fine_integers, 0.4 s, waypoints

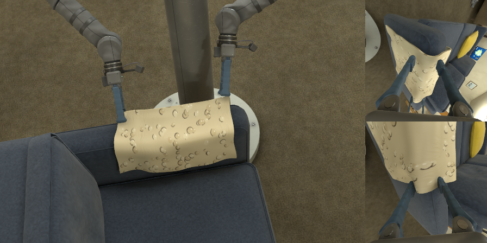R 368 -151 589, 66 28 -70, 64 27 72, 62. L 203 177 615, 72 8 -69, 65 27 71, 62. Camera 1407 500 2091, -56 -23 -79, -27 96 -9
36756,-15141,58922,14103,21329,9025,6183,20308,17688,61528,14414,19775,7085,6179

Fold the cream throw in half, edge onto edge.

36848,-15207,59206,14152,21362,8939,6158,22125,18476,59364,14436,19719,6899,6179
